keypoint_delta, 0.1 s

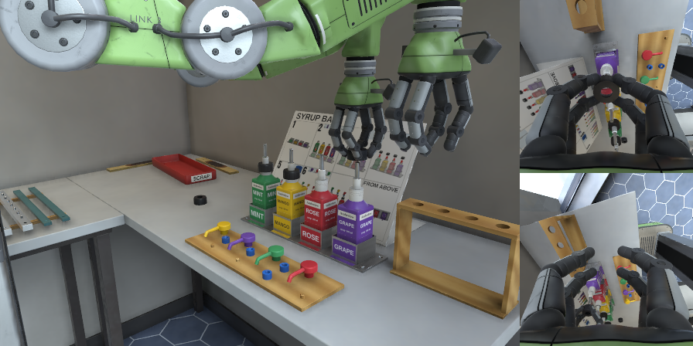R 236 120 581, 0 100 0, -89 0 -46, 32, tips 18 -24 146, 18 24 146, -18 24 146, -18 -24 147. L 192 185 819, 0 100 0, -85 1 -52, 15, tips 19 15 145, 18 -16 145, -18 -16 145, -18 16 145. Base. Camera 1220, -1 27 96, 100 3 0

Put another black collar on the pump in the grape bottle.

R500500500504500502496500498t500500500i500501500m500500500r500500500 L501518499512500509486501493t498487494i502519492m502519492r502480492 B500500500
